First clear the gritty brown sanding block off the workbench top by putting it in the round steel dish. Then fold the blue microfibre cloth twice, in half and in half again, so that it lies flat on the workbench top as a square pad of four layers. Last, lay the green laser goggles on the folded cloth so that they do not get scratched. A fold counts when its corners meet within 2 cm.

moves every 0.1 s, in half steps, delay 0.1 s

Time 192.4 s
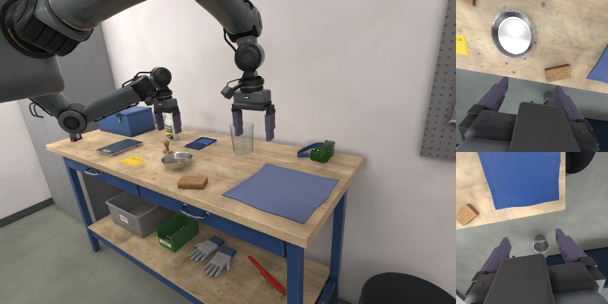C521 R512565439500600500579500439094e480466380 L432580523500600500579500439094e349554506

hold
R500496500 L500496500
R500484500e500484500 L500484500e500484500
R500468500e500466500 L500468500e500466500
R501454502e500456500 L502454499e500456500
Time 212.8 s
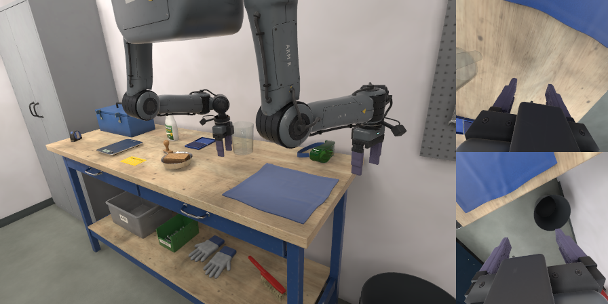C521 R597599446500600499579500562094e524541392 L489612531500600500451500413057e424540476

R482532595500484500479 L604506472499512498495
R483548588500486500500 L605512478499512498500
R485560583503486501471 L605518487499512498493
R487570575503488501500 L603528501499512498500
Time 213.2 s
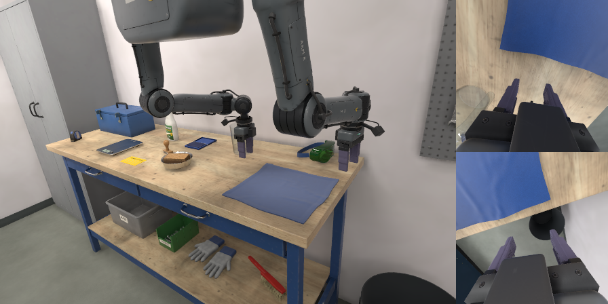C521 R593608466500600499571501571066e534539399 L512614526500600500443500418046e434541486

R487574570502490499487 L597538513500510500497
R488568563502490499500 L579544522500508500500
R489560556503492501496 L558548523499506498500
R492542539503494501500 L533540517
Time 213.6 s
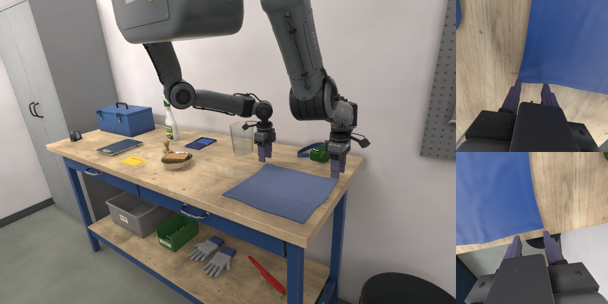C521 R590623481500600500565500576042e545534410 L531623529499600500437499422042e452538499

R495524522 L515526513
R497512508
R499504503 L498504501
hold
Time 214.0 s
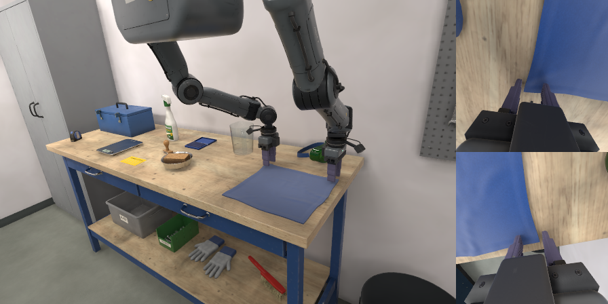C521 R589628485500600500563500577042e549530418 L535628531500600500437500422042e459536504

hold
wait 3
L497500499
hold
hold
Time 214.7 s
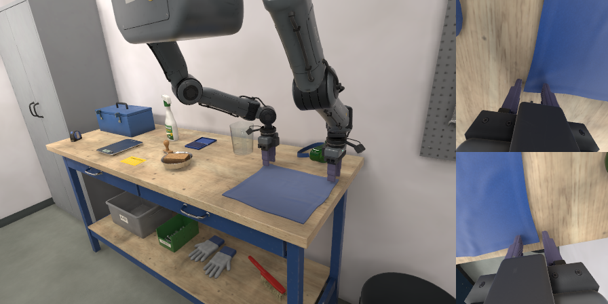C521 R589628485500600501563500577042e548530418 L534628531500600500437500422042e459536504

hold
hold
R496506502497498499500 L499508503
R495512503 L499514503503500501500
R495510503 L499516503
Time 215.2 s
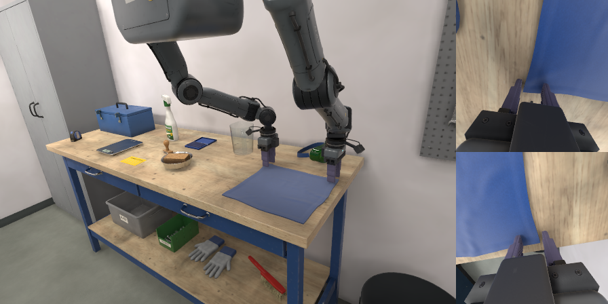C521 R589629486500600499563500578042e549530419 L534629531500600500437500422042e459536504

R498510501 L500518500
R500510500 L500514500
R500504500500500500497 L499510498499498498497
R497504495 L496506497
